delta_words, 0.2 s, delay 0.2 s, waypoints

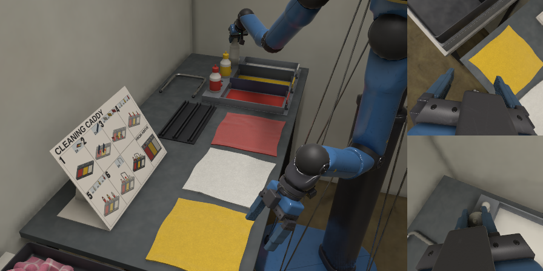R 163 720 1989, -18 74 64, 96 0 27, 30. L 143 729 660, -47 86 -17, -34 0 94, 94. Base. Camera 1708, 0 56 83, 100 0 0

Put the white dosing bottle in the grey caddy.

R down 8 tipaway 0 close 30 L right 0 tipaway 0 B500500500
